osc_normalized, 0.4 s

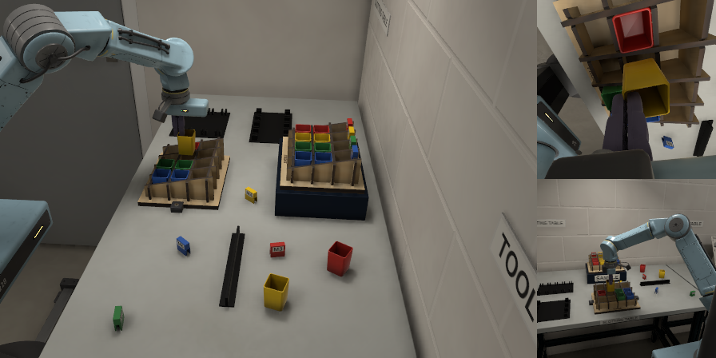R 515 322 135, 0 -1 -100, 100 -1 0, 2. Base. Camera 782 -785 731, -2 83 -55, 100 4 2

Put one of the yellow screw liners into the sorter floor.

[-0.008, -0.003, -0.137, -0.001, -0.050, 0.003, 1.00, 0.000, 0.000, 0.000]
